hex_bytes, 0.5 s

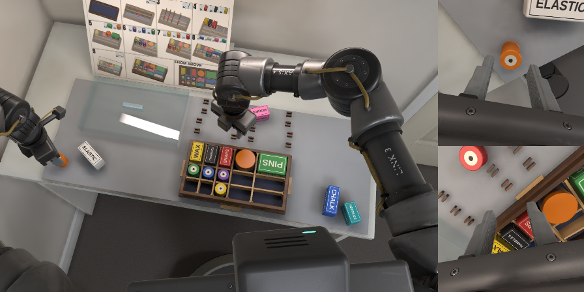R 25 1010 434, 0 100 0, 77 0 -64, 41. L -461 1032 370, 0 100 0, 58 0 -82, 44. Base. Camera 1113, -1 93 36, 100 1 0

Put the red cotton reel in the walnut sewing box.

AD665985A802801ABDA0380080080080080080099C800800800
